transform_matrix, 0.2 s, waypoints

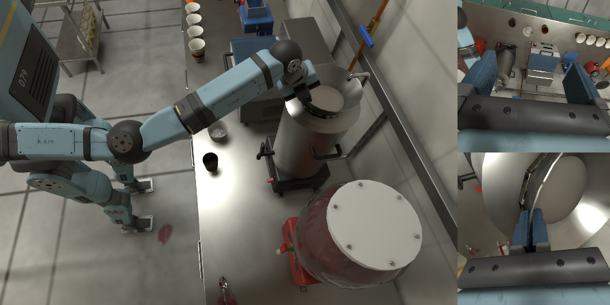R 921 -234 510, 49 3 -87, 87 6 49, 4. L 354 -11 969, 0 0 -100, 0 100 0, 94. Camera 656 -683 1078, 5 47 -88, 99 -13 -2
right matrix: -0.063 0.872 0.486 0.921 0.998 0.057 0.027 -0.234 -0.004 0.486 -0.874 0.510; gripper: 0.004
left matrix: -1.000 -0.001 -0.001 0.354 -0.001 1.000 -0.002 -0.011 0.001 -0.002 -1.000 0.969; gripper: 0.094

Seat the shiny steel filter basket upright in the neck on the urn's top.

right matrix: -0.062 0.872 0.485 0.921 0.998 0.056 0.028 -0.234 -0.003 0.486 -0.874 0.510; gripper: 0.032
left matrix: -1.000 -0.001 0.000 0.353 -0.001 1.000 -0.002 -0.012 0.000 -0.002 -1.000 0.969
